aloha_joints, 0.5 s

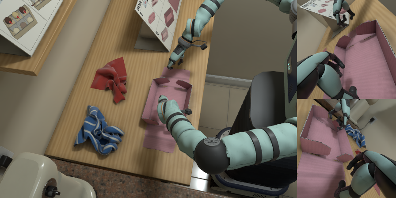R joints 79 62 -93 102 77 -23 24, 514 -135 59, 8 10 -99, 63 77 13, 19, tips 14 18 90, 14 61 92, 5 37 63. L joints 93 51 -110 94 108 -20 -2, 517 92 53, 0 -2 -100, -50 87 -2, 32, tips 13 -9 92, 13 -70 93, 5 -37 63. Torso joints 287. Base. Camera 384 588 1038, 19 -47 -86, -97 -22 -9
[1.629, 0.886, -1.912, 1.636, 1.883, -0.348, -0.038, 0.40, 0.013, -0.009, 0.092, 0.013, -0.070, 0.093, 0.005, -0.037, 0.063, 1.374, 1.087, -1.627, 1.787, 1.346, -0.408, 0.411, 0.23, 0.014, 0.018, 0.090, 0.014, 0.061, 0.092, 0.005, 0.037, 0.063, 0.287, 0.000, 0.000, 0.000]

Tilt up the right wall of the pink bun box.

[1.551, 0.784, -1.915, 1.541, 1.831, -0.312, -0.044, 0.75, 0.013, 0.010, 0.104, 0.013, -0.089, 0.104, 0.005, -0.037, 0.062, 1.230, 1.099, -1.622, 1.708, 1.254, -0.266, 0.330, 0.13, 0.015, 0.025, 0.089, 0.015, 0.052, 0.090, 0.005, 0.037, 0.062, 0.287, 0.000, 0.000, 0.000]
